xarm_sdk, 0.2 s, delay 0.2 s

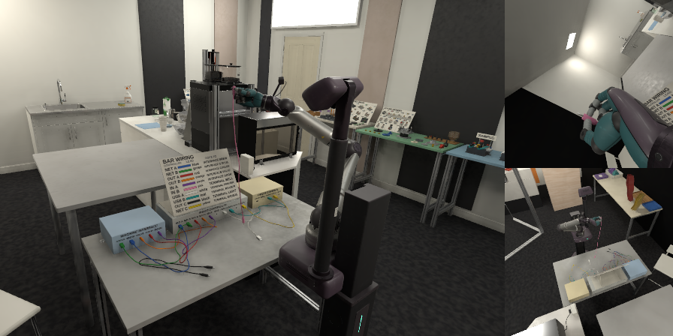R 489 161 754, 13 96 24, 99 -14 0, 0, tips 19 35 106, 19 55 108, 7 45 62, -10 43 55, -22 42 51. Base. Camera -609 924 901, 73 -59 -34, -62 -79 4
arm.set_servo_cartesian([489.4, 160.7, 754.1, -0.1, -75.9, -97.6])
arm.set_gripper_position(4)
arm.move_thumb(18.7, 34.7, 106.1)
arm.move_index(19.3, 55.1, 108.1)
arm.move_middle(6.7, 45.1, 62.1)
arm.move_ring(-9.9, 43.0, 55.5)
arm.move_little(-21.6, 42.0, 50.9)
base.move(0.0, 0.0, 0.0)

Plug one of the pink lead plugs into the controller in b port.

arm.set_servo_cartesian([465.7, 29.5, 748.4, -0.6, -79.3, -102.1])
arm.set_gripper_position(0)
arm.move_thumb(21.0, 50.3, 97.4)
arm.move_index(22.4, 40.1, 97.0)
arm.move_middle(6.7, 45.1, 62.0)
arm.move_ring(-10.0, 43.1, 55.1)
arm.move_little(-21.2, 41.9, 51.2)
base.move(0.0, 0.1, 0.0)
